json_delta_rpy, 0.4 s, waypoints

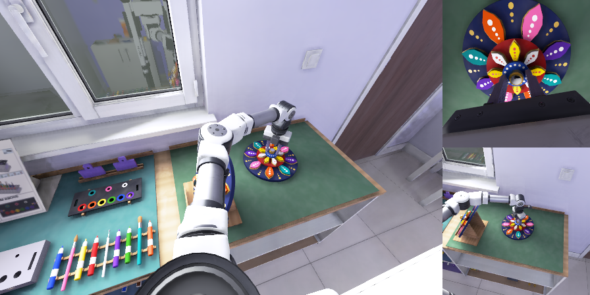R 725 -444 834, 1 1 -100, -71 -70 -1, 39. Base. Camera 247 -26 1438, 67 -22 -71, -31 -95 0

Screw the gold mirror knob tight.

{"arm": {"position": {"x": 0.3, "y": 0.2, "z": 0.3}, "rotation": {"roll": -0.3, "pitch": 0.0, "yaw": 57.1}}}
